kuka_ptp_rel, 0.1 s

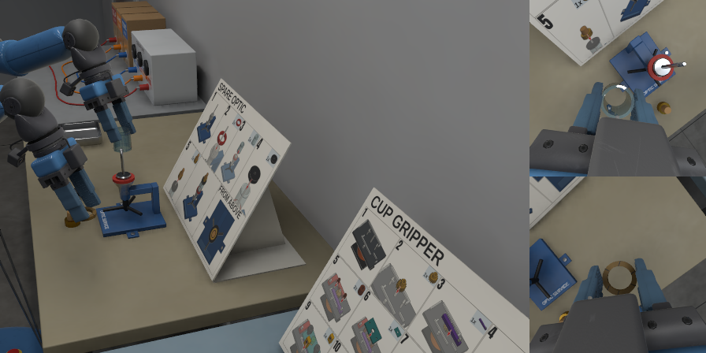R joints -1 1 102 0 -79 0, 538 -204 134, 42 1 -91, 3 -100 0, 45. L joints -18 1 110 0 -86 1, 501 79 170, 39 -12 -91, -30 -95 0, 40. Torso joints 845. Base. Camera 1040 -1197 702, -15 89 -42, 98 17 2

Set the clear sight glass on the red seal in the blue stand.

R: GRIP(35.4)
L: PTP_REL {A1 -1.47, A2 2.43, A3 0.02, A4 -0.04, A5 -2.53, A6 0.14}
L: GRIP(29.8)
